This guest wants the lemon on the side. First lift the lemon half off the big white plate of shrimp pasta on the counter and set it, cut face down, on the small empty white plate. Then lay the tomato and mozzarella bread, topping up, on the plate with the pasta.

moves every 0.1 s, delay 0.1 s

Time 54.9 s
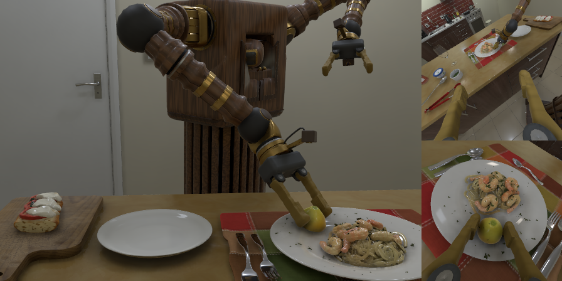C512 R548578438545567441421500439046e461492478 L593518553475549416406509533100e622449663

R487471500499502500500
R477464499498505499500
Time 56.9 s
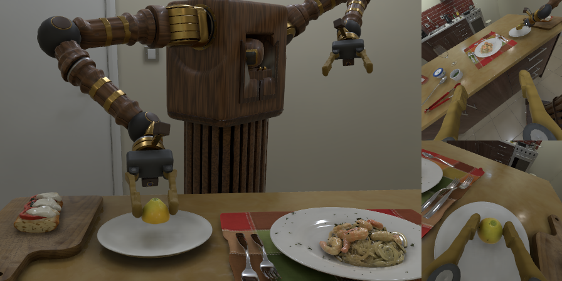C512 R476572430519549415402500478046e411498509 L593518553475549416406509533100e622449663

hold
hold
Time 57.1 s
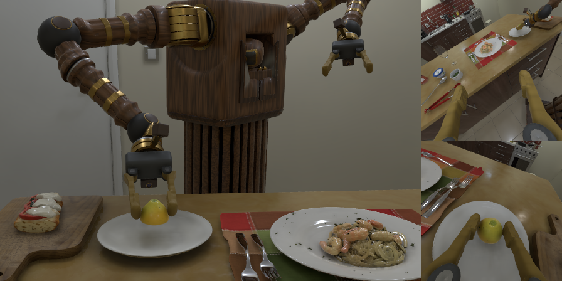C512 R476572430519549415402500478046e411498509 L593518553475549416406509533100e622449663

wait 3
R499499501
hold
hold
R499506502
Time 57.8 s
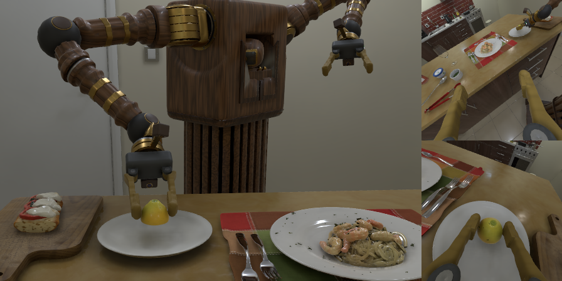C512 R476572430519549415402500478046e411498509 L593518553475549416406509533100e622449663

R499513502499500500500
R499517502
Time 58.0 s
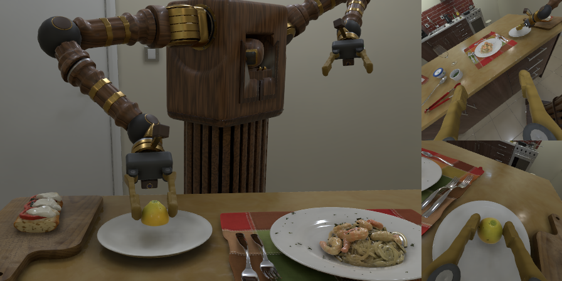C512 R476574430519549415402500478046e412498507 L593518554475549416406509533100e622449663

R499516501
R499512501
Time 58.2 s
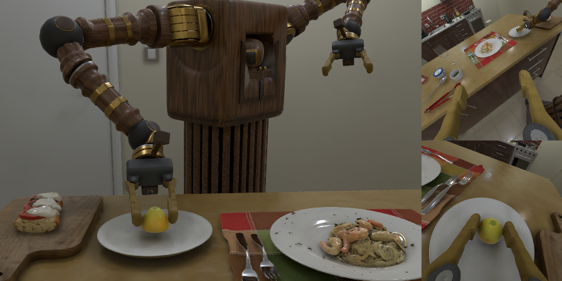C512 R476577430519548414402500478046e414497505 L593518553475549416406509533100e622449663

R498508501
hold
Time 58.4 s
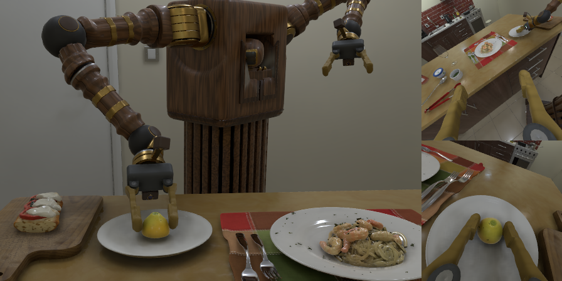C512 R476579430519548414402500478046e416497503 L593518553475549416406509533100e622449663

hold
hold
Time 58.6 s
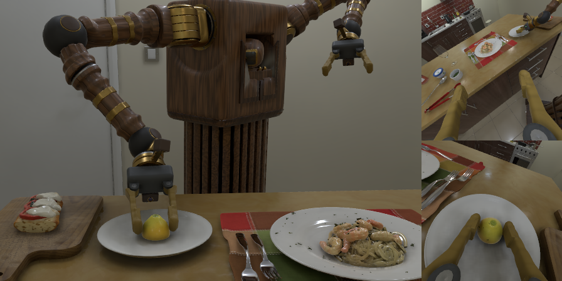C512 R476579430519548414402500478046e416497502 L593518553475549416406509533100e622449663

hold
R498499502500500500524
hold
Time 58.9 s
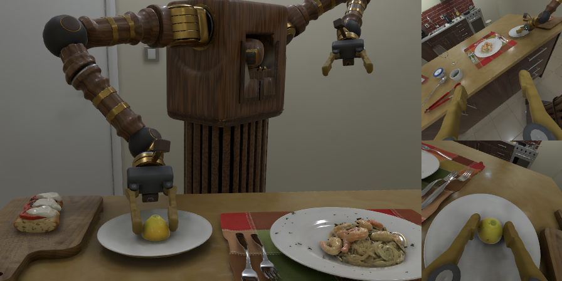C512 R476579430519548414402500478048e416497502 L593518553475549416406509533100e622449663

hold
hold
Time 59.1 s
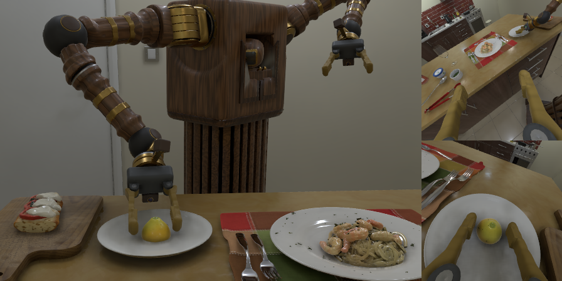C512 R476579430519548414402499479070e416497502 L593518553475549416406509533100e622449663

R499499501
hold
